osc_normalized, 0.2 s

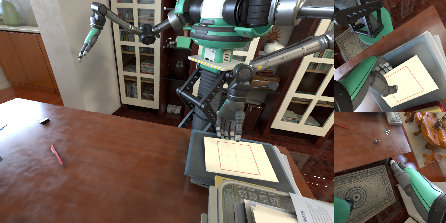R 514 -306 257, -34 5 -94, 92 -17 -34, 30, tips 55 104 75, 27 144 96, 5 153 102, -18 145 97, -40 120 88. L 236 403 106, 43 56 -71, 42 57 70, 48, tips 15 -14 124, 21 -77 125, 4 -78 125, -13 -78 122, -27 -80 109. Camera 658 632 446, -46 -73 -51, -86 51 5

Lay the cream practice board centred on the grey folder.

[0.000, 0.000, 0.000, 0.000, 0.000, 0.000, 0.38, 0.000, 0.000, 0.000, 0.000, 0.000, 0.000, 0.000, 0.000, 0.000, 0.000, 0.000, 0.000, 0.000, 0.000, 0.000, -0.048, -0.064, 0.012, -0.010, 0.010, 0.000, -0.27, -0.001, 0.029, 0.001, 0.000, -0.028, 0.000, 0.000, -0.040, -0.001, 0.000, -0.027, 0.000, 0.000, -0.018, 0.001]
